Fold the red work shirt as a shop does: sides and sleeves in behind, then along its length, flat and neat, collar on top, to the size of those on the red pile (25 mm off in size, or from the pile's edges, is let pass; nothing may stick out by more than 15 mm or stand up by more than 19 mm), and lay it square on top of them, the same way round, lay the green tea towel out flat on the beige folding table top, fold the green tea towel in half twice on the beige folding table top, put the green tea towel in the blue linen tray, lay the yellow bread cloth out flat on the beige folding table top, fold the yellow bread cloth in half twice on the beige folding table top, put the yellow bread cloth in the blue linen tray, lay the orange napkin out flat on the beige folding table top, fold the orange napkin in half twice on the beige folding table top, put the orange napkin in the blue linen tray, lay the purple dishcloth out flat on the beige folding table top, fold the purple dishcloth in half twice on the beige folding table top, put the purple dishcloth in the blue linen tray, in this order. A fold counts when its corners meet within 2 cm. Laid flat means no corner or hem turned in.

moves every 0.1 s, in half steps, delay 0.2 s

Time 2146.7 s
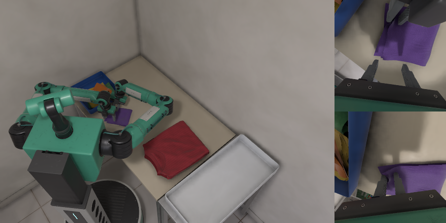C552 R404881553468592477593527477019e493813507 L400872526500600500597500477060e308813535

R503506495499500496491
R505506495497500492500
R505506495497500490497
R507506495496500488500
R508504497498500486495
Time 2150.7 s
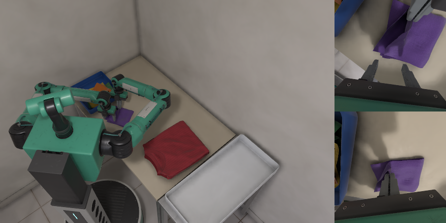C552 R414874552493596472597500476002e490804512 L400872526500600500597500477060e308813535

R512476498
R510478497
R506484497
R502490498
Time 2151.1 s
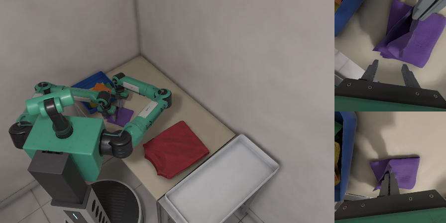C552 R416870552493596472597500476002e491802511 L400872526500600500597500477060e308813535

hold
hold
hold
L498498500502500500505
L497498506504500499508
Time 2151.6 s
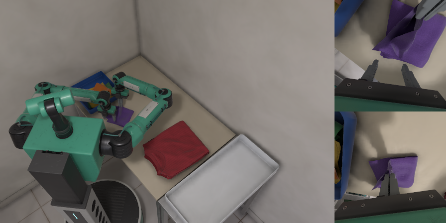C552 R416869552493596472597500476002e492801511 L400872526500600500597500477060e308813535

L494496515508500499500
L493494523514500496508
L492494529518502496500
L494500533520500495503
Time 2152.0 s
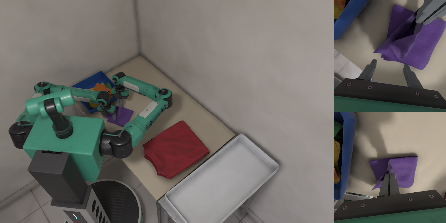C552 R416869552493596472597500476002e492801511 L400871529502600506597500476076e306812535

L496506531518500496500
L498512527514500496500
L497520523510500497500
L498526518
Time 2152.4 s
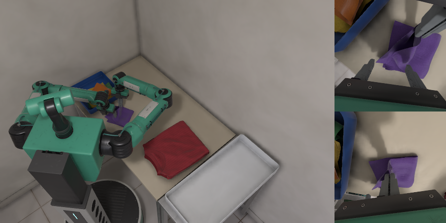C552 R416869552493596472597500476002e492801511 L399872535504598517597500476079e305811535

L499528510502500500500
L500526502
L500518498
R500498498 L500510500
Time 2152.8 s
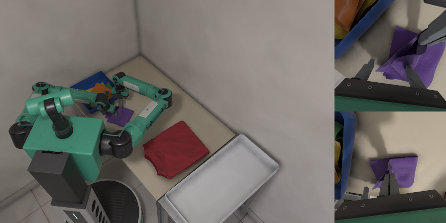C552 R416869552493596472597500476002e492801511 L399878539505598520597500476079e304813535

L500504500
hold
hold
hold
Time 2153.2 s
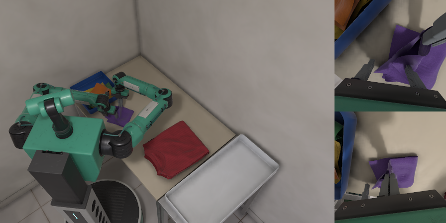C552 R416869552493596472597500476002e492801511 L399880539505598520597500476079e304815534

L500498498500500500503
L502498498500500500489
L506500497
L508500497500500502486
L512500496
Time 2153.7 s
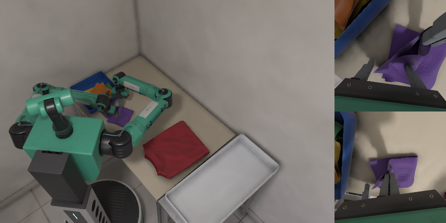C552 R416869552493596472597500476002e492801511 L399880539505598520597500476070e304815534

L513500494502500502490
L513500494502500500490
L512500496500500500490
L512498496500500498500
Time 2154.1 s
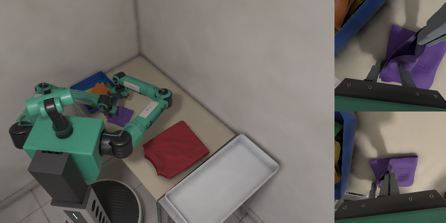C552 R416869552493596472597500476002e492801511 L402881538504598520597501476046e308815535

L509498495500500498496
L507498495
hold
hold
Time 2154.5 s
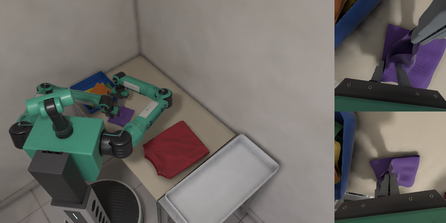C552 R416869552493596472597500476002e492801511 L404881538505598520597500476032e310815535

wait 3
L500500498500500502500
L500500498501500506497
L502500498504500512500
L504500497504500516493
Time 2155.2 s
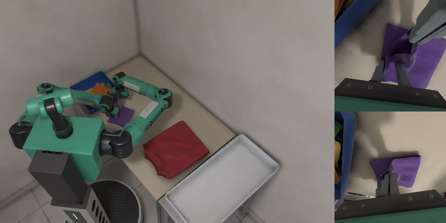C552 R416869552493596472597500476002e492801511 L405881537504598520597501476032e311815535

L506500497504500512500
L506500497503500506492
L505502495
L506502497500500500495
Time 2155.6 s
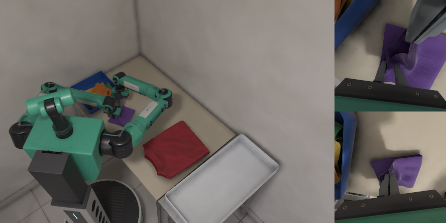C552 R416869552493596472597500476002e492801511 L406881537496597522597510476014e317814535

L508502497
L507502495500500498495
L507500495
L505500495499500496500
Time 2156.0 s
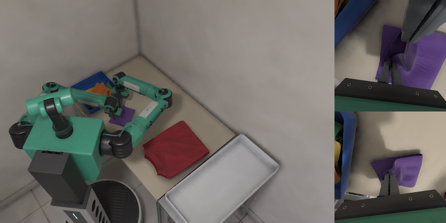C552 R416869552493596472597500476002e492801511 L407882537495597523597510476002e319814535

hold
L502500498
hold
hold
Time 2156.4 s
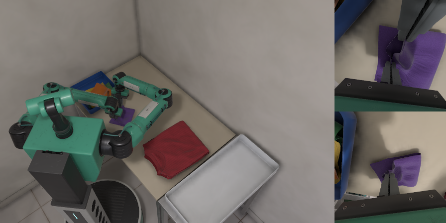C552 R416869552493596472597500476002e492801511 L408882537497597522597509476002e319814535

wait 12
L499496496
R500498498 L499492494
R502496500 L499486492
R504494499 L501478492498500500500
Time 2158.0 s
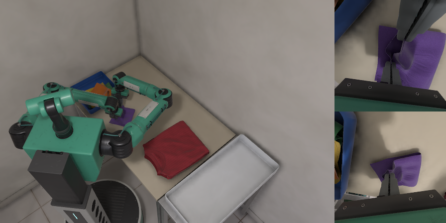C552 R416869552493596472597500476002e492801511 L409881536497597522597508476002e319814535

R506490499 L506472487496500499500
R508488497 L510468485494500497500
R508486497 L512470482491500495500
R508486497 L512470482491500495500
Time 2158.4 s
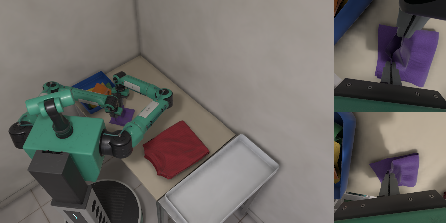C552 R418868552493596472597500476002e493800510 L410876534498598520597507476002e320812536

R508486497 L514470484491500495500
R510488497 L514468486492500497500
R508488497 L512472486492500497500
R507490495 L508478487494500497500
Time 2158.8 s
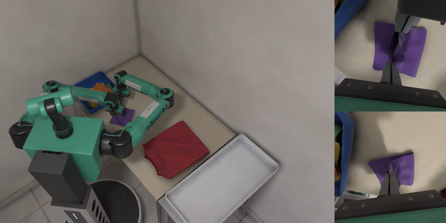C552 R420865552493596472597500476002e495799509 L413870531501599513597502476002e321811536

R503492495 L505486491495500497500
R502494498 L503490494
hold
hold
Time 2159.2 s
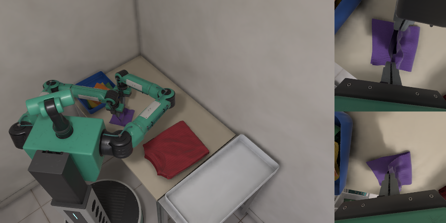C552 R421864552493596472597500476002e496798508 L415867529503599510597500476002e321810536

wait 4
R498498498
hold
hold
R496498501 L496498499
R490498501500498500500 L492498499 B500500497
R484498502500496500500 L488498502500498500500 B500500494
R480498505500496500500 L484498502500496500500 B500500491
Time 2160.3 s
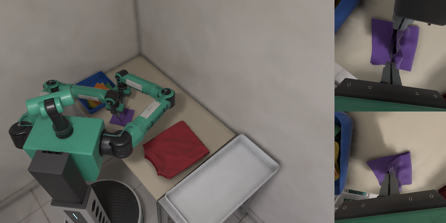C552 R421864552493596472597500476002e496798509 L415867529503599510597500476002e321810536

R476498505500496498500 L478498503500494500500 B500500488
R471498506500494498500 L473498506500494500500 B500500485
R465496509502492500500 L471500508500492500500 B500500482
R461496509502492500500 L467500509500492500500 B500500481
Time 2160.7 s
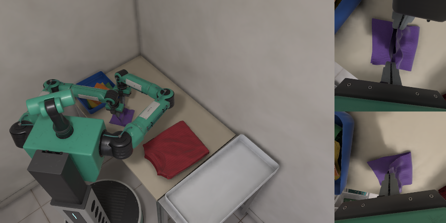C552 R420864552494596471597499476002e494799508 L415867529503599510597500476002e321810538

R457498510500492500500 L465498507500492500500 B500500479
R455498510500492500500 L461498509500490500500 B500500478
R453498512502490500500 L461498509498490500500 B500500477
R453498512502490500500 L461498509498490500500 B500500476
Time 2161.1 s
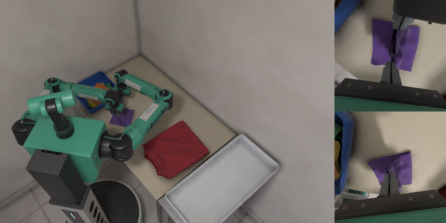C552 R420864552494596472597500476002e492799506 L414867529503599510597500476002e322810541

R455498510500490500500 L463498509500492500500 B500500476
R455498510500492500500 L463498509500492500500 B500500477
R457498510500492500500 L465498509500492500500 B500500479
R461498509500492500500 L467498507500492500500 B500500480
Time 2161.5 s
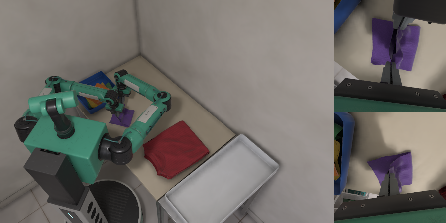C552 R420864552493596472597500477002e490799503 L414867529503599510597500476002e323810545

R465498509502492500500 L469500506500492500500 B500500481
R471498506502494500500 L475500505500494500500 B500499484
R475498505500496500500 L480498505500494500500 B500499487
R480498505500496500500 L484498502 B500500490
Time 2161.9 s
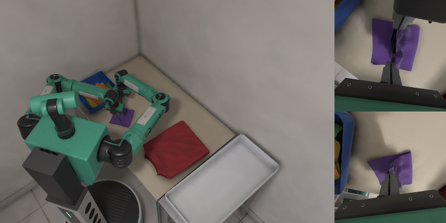C552 R420864552493596472597500476002e488800500 L414867529503599510597500476002e323809548

R486498502 L488498502500498500500 B500501492
R492498501 L492498499500498500500
hold
L500498498
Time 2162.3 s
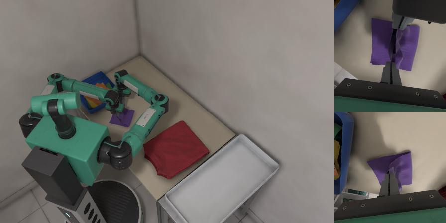C552 R420864552493596472597500476002e486800499 L415867529503599510597500475002e324809550

hold
hold
R504496497 L504496497
R507494495 L507492495
R515488494 L515488490
